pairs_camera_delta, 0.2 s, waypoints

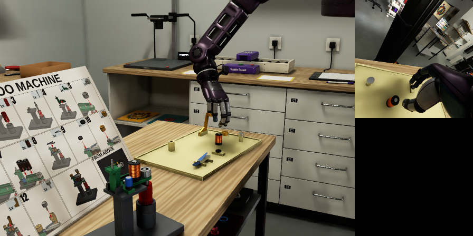R 121 8 1143, 1 96 27, 36 25 -90, 34, tips 13 16 105, 20 62 105, 5 62 106, -9 34 55, -18 33 50. Base. Camera 402, 0 -96 -27

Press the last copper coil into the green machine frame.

position x=+7 y=+11 z=+19 rotation rx=+0.3 ry=-0.1 rz=+0.0 grip=+1 thumb thumb_x=+0 thumb_y=+0 thumb_z=+0 index index_x=+0 index_y=+0 index_z=+0 middle middle_x=+0 middle_y=+0 middle_z=+0 ring ring_x=+0 ring_y=+0 ring_z=+0 little little_x=+0 little_y=+0 little_z=+0 | base forward=+0 left=+0 turn_left=+0.0
